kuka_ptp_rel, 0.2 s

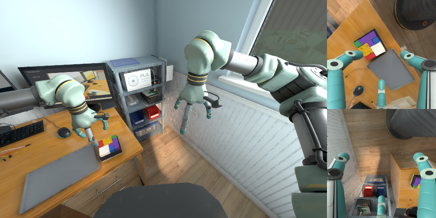R joints 105 33 -79 109 -119 131 122, 433 -131 315, 0 0 -100, 0 100 0, 142, tips 0 -82 147, 71 41 147, -71 41 147. L joints 108 55 -105 111 -113 104 -132, 456 292 203, 0 0 -100, -89 -45 0, 90, tips 0 53 147, 46 -26 146, -46 -26 147. Torso joints 314. Base. Camera 112 -5 611, 79 -5 -62, -7 -100 0

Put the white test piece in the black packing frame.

END
